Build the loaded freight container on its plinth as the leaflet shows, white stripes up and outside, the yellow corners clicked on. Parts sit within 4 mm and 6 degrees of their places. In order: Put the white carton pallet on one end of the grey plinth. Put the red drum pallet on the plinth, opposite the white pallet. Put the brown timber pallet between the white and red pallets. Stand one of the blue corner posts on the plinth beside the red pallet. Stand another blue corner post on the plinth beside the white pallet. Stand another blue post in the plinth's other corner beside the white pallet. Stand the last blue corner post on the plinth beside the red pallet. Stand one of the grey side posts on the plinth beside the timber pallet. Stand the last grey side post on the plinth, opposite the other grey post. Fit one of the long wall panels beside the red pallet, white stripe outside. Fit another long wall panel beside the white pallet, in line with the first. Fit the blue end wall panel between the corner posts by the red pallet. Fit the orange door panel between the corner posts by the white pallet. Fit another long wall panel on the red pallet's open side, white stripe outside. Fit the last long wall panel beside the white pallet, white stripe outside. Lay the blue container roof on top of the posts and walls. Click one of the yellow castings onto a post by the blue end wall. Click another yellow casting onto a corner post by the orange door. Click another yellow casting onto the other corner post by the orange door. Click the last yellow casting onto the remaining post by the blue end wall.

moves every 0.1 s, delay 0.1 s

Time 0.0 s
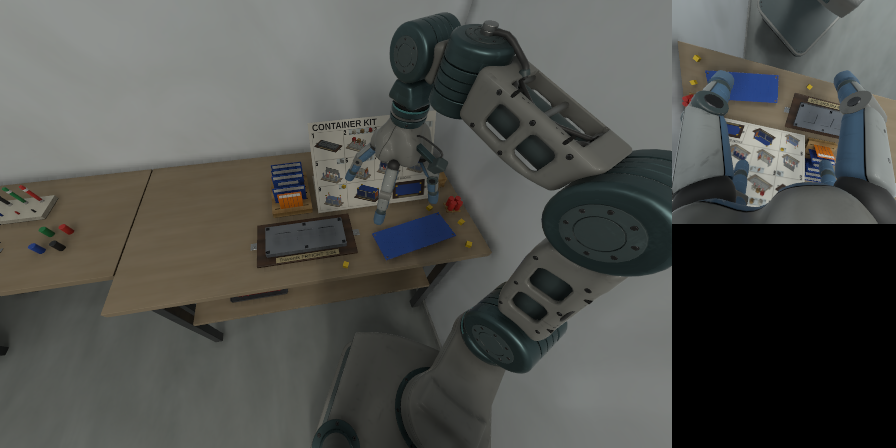C555 R529602349500600500407500536160t500407658i593500658m500593658r407500658e568550290 E521555

hold
R500497500
R500491500e500491500
R500483500e500482500
R500476500e500478500
R500474500e499479501
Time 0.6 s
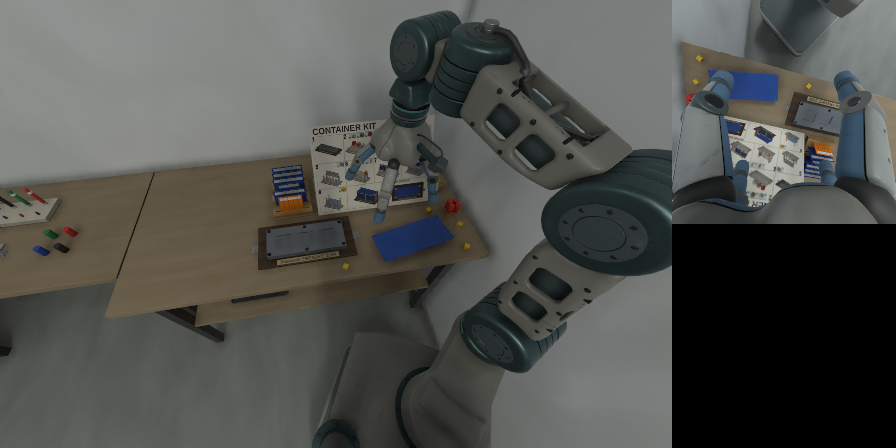C555 R529602349500600500407500536160t500407658i593500658m500593658r407500658e568551290 E521555

R500477500e500479500
R500479500e500479500
R501479500e500479500
R500482500e500479499
R500489500e501482499
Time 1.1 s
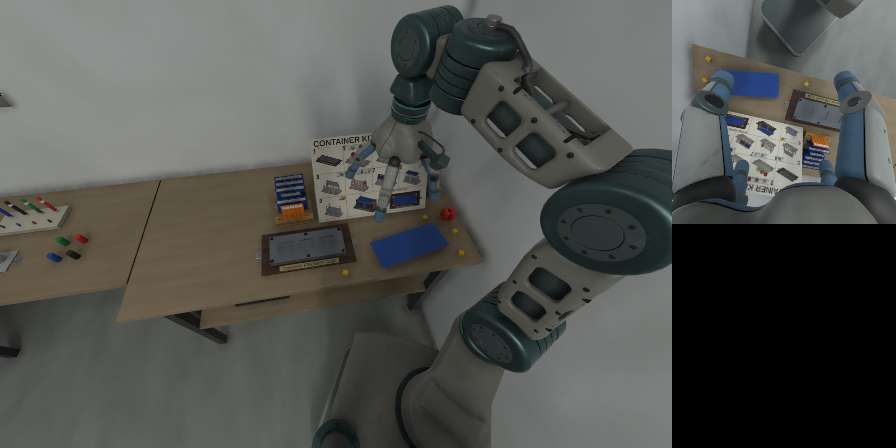C555 R530600349500600500407500536160t500407658i593500658m500593658r407500658e568551290 E521555

hold
hold
hold
hold
hold
R500500500 B501500504
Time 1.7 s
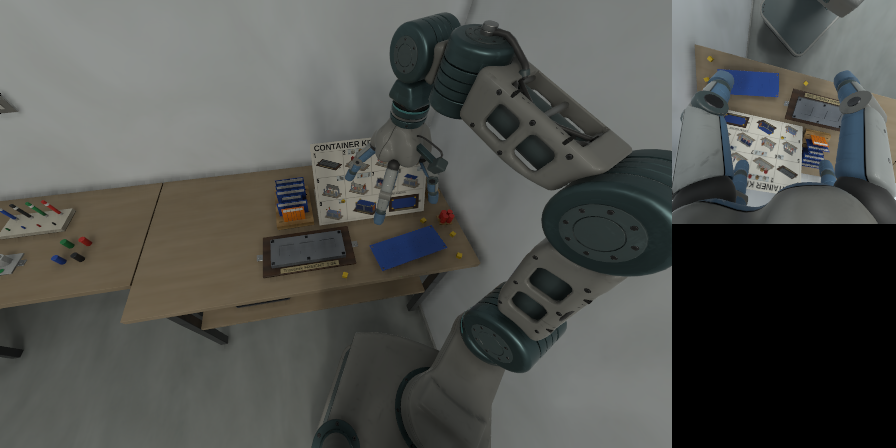C555 R529602349500600500407500536160t500407658i593500658m500593658r407500658e568550290 E521555

B506500514
B512500529
B518501544
R499500500 B522501556
B526502563
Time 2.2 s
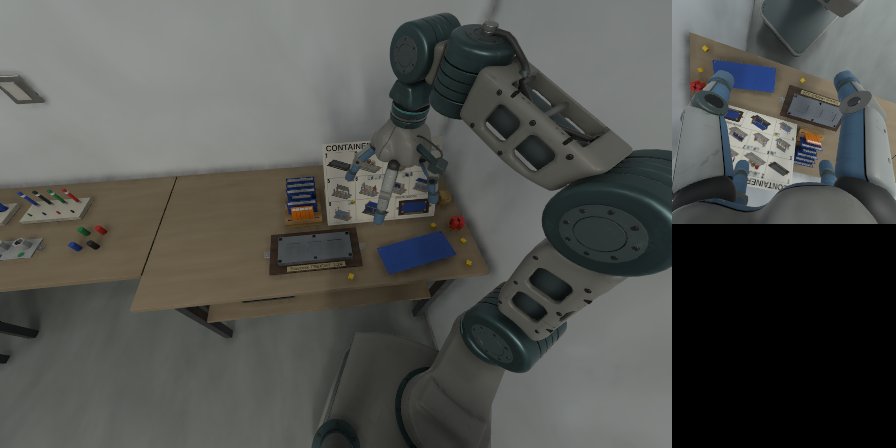C555 R529602349500600500407500536160t500407658i593500658m500593658r407500658e568550290 E521555

R499500500 B528502568
B529502569
B528502567
B526502562
B522501554
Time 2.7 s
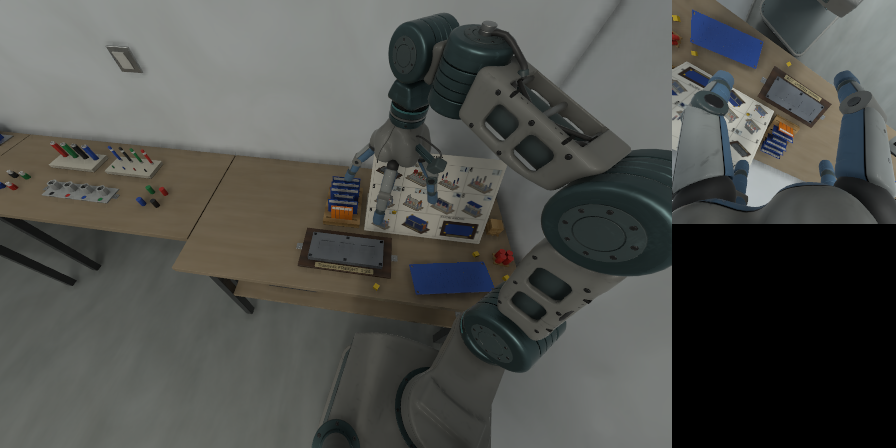C555 R529602349500600500407500536160t500407658i593500658m500593658r407500658e568550290 E521555

B518501542
B513501530
R501500500 B506500515
B506500505
R501499499 B517500505
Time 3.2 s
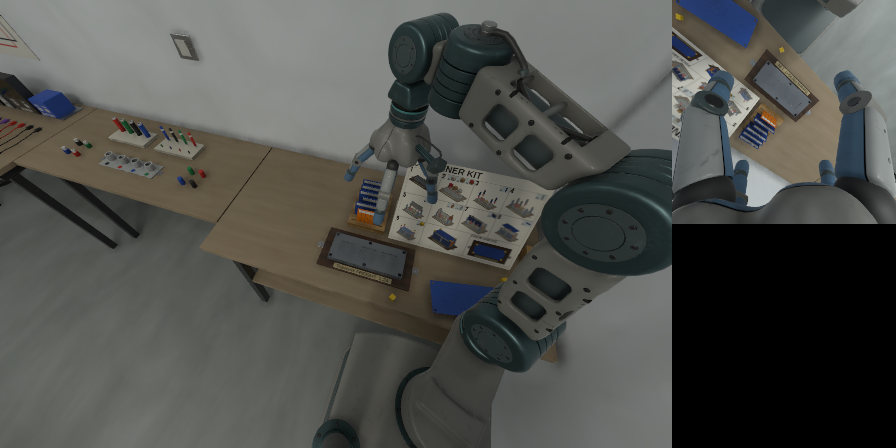C555 R529602349500600500407500536160t500407658i593500658m500593658r407500658e568550289 E521555

B533501511
B544501515
B548501515
B546501514
B537501512
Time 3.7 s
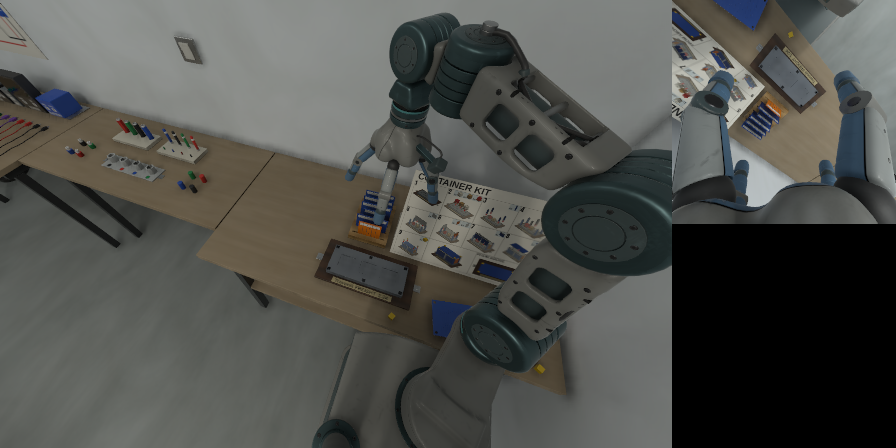C555 R529602349500600500407500536160t500407658i593500658m500593658r407500658e568550290 E521555

R500500499 B523500507
hold
hold
hold
R500500501
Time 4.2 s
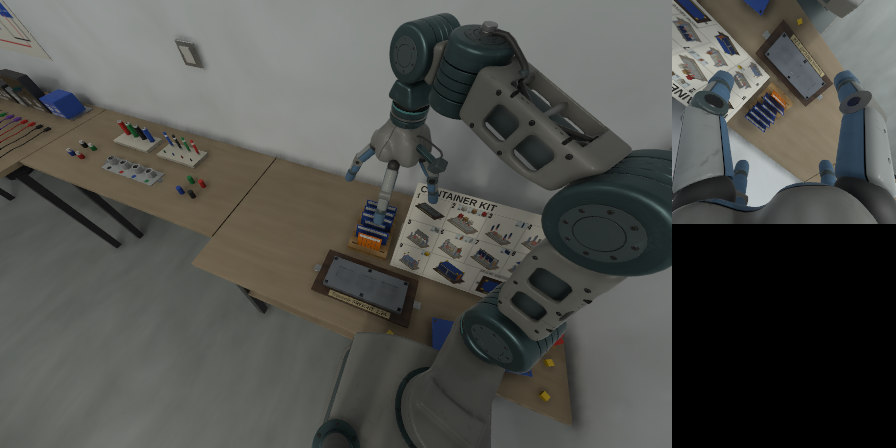C555 R529602349500600500407500536160t500407658i593500658m500593658r407500658e568550290 E521555

hold
hold
hold
hold
hold
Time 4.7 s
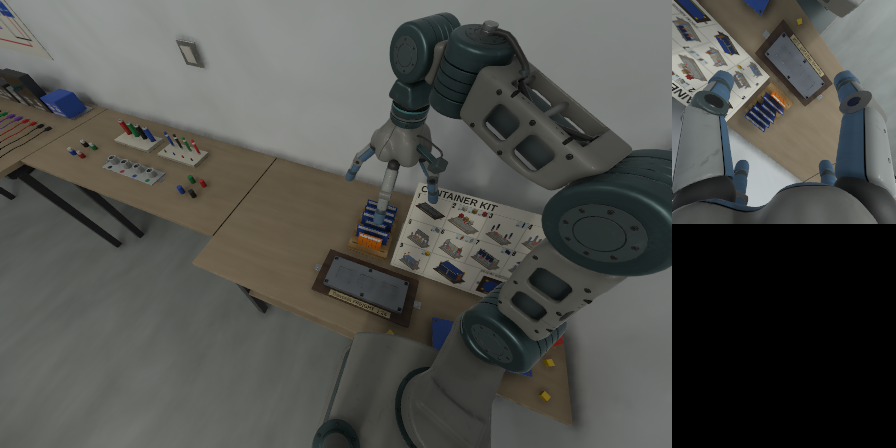C555 R529602349500600500407500536160t500407658i593500658m500593658r407500658e568550290 E521555

E495501
E474505
E442511
E410517
E391521
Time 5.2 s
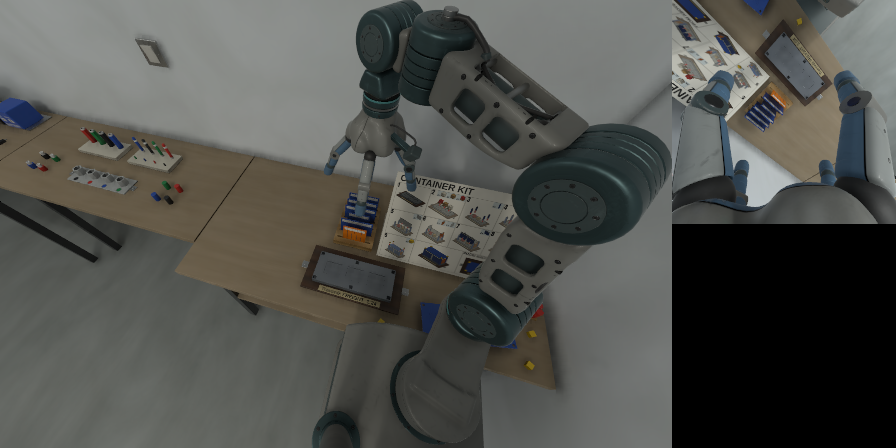C557 R512602353500600500402500522160t500407658i593500658m500593658r407500658e560549300 E512556

E390521
E409518
E442511
hold
hold
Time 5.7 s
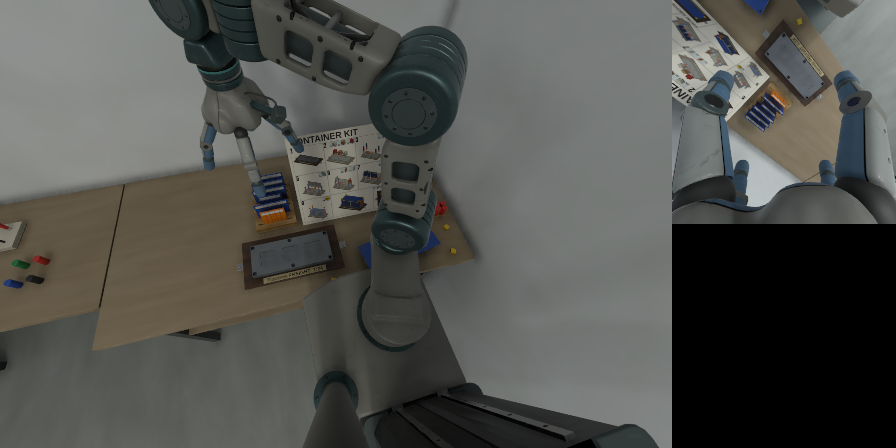C562 R455600346500600500404500473160t500407658i593500658m500593658r407500658e522548321 E484562

hold
hold
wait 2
R503501508500501500500t500504500i496500500m500496500r504500500
R506502517500502500500t500512500i488500500m500488500r512500500
R509504526500504500500t500512500
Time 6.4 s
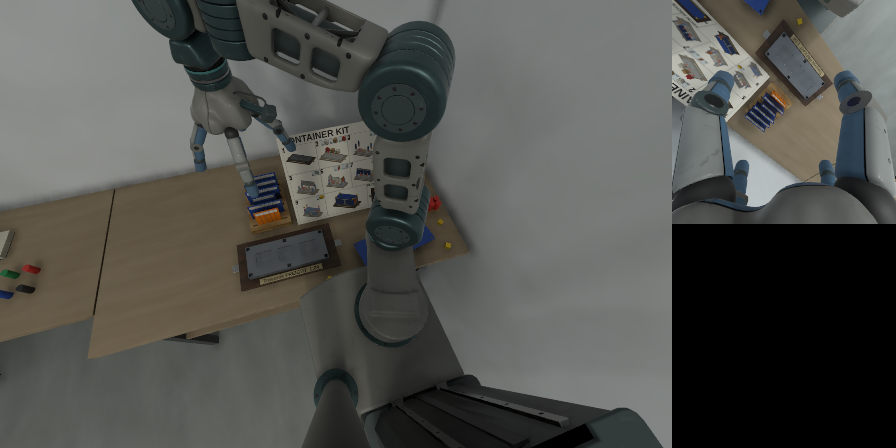C562 R453601346500600500404500472160t500408658i592500658m500592658r408500658e520548322 E483562

R511505533500506500500t500511499i489500499m500489499r511500499
R513505539500508500500t500511499i489500499m500490499r510500499
R515506543500509500500t500512500i489500500m500489500r511500500
R515506544500511500500t500513500i488500500m500488500r512500500
R516506544500512500500t500513500i488500500m500488500r512500500
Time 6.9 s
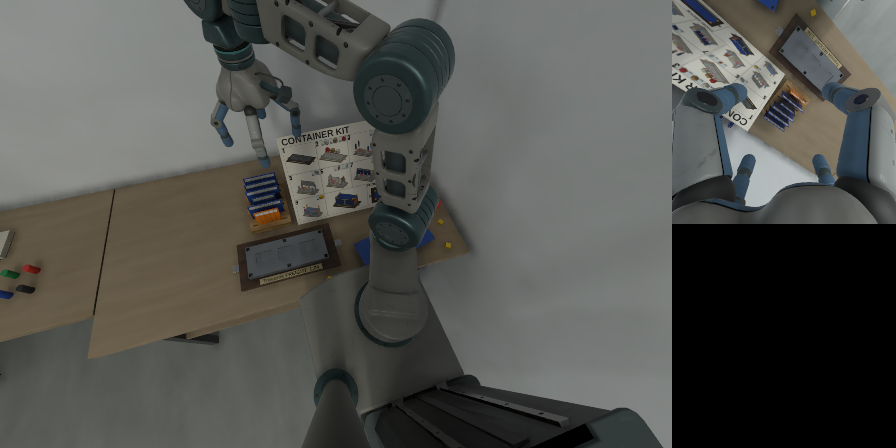C562 R460603364500600500401500483128t500428657i574500657m500575657r425500657e520549327 E483562

R515505544501512501500t500512500i488500500m500488500r512500500
R515506544501512501500t500512500i488500500m500488500r512500500
R516506544500512500500t500512500i488500500m500488500r512500500
R515506544500512500500t500512500i488500500m500488500r512500500
R515506544501512500500t500512500i488500500m500488500r512500500
